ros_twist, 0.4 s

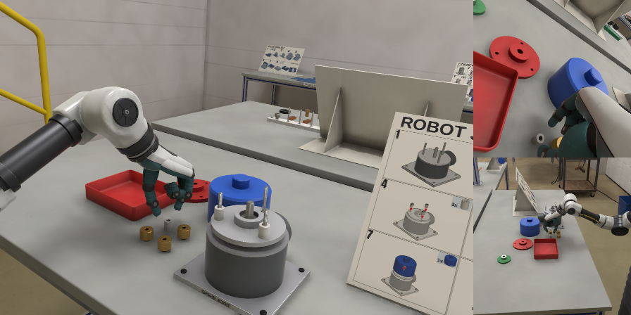R 537 -427 50, 0 -1 -100, 96 -27 0, 16, tips 15 25 124, 15 69 125, 6 43 74, -10 40 66, -22 39 59. Base. Camera 79 -900 387, 77 54 -33, 60 -80 8

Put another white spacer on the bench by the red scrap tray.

twist: {linear: {x: 0.004, y: -0.010, z: 0.058}, angular: {x: 0.00, y: 0.00, z: 0.00}}
gripper: {position: 0.015}
thumb: {thumb_x: 0.000, thumb_y: 0.000, thumb_z: 0.000}
index: {index_x: 0.000, index_y: 0.000, index_z: 0.000}
middle: {middle_x: 0.000, middle_y: 0.000, middle_z: 0.000}
ring: {ring_x: 0.000, ring_y: 0.000, ring_z: 0.000}
little: {little_x: 0.000, little_y: 0.000, little_z: 0.000}
cmd_vel: {linear: {x: 0.000, y: 0.000}, angular: {z: 0.000}}
